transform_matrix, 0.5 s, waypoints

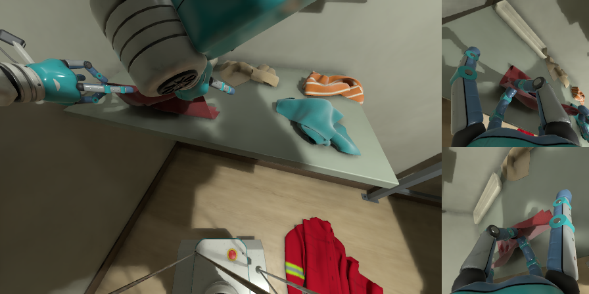R 473 57 882, 81 0 -59, -57 25 -78, 0, tips 0 -4 119, 83 0 119, 0 7 121, -83 0 119. L 504 293 860, 84 -29 -46, 42 -18 89, 0, tips 0 7 120, 75 0 122, 0 -5 119, -76 0 122. Base. Head 0 52. Camera 151 0 1053, 61 0 -79, 0 -100 0
right matrix: -0.145 -0.570 0.809 0.473 -0.968 0.253 0.005 0.057 -0.207 -0.782 -0.588 0.882; gripper: 0.000; thumb: 0.000 -0.004 0.119; index: 0.083 0.000 0.119; middle: 0.000 0.007 0.121; ring: -0.083 0.000 0.119
left matrix: 0.342 0.423 0.839 0.504 0.939 -0.179 -0.293 0.293 0.026 0.888 -0.459 0.860; gripper: 0.000; thumb: 0.000 0.007 0.120; index: 0.075 0.000 0.122; middle: 0.000 -0.005 0.119; ring: -0.076 0.000 0.122
base: 0.000 0.000 0.000
head: 0.000 0.908

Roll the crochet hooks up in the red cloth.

right matrix: -0.145 -0.570 0.809 0.474 -0.968 0.252 0.005 0.057 -0.207 -0.782 -0.588 0.881; thumb: 0.000 0.015 0.103; index: 0.085 0.000 0.117; middle: 0.000 -0.025 0.091; ring: -0.085 0.000 0.117
left matrix: 0.397 0.459 0.795 0.545 0.916 -0.262 -0.306 0.287 0.068 0.849 -0.524 0.878; thumb: 0.000 -0.013 0.104; index: 0.076 0.000 0.122; middle: 0.000 0.022 0.094
head: -0.002 0.908
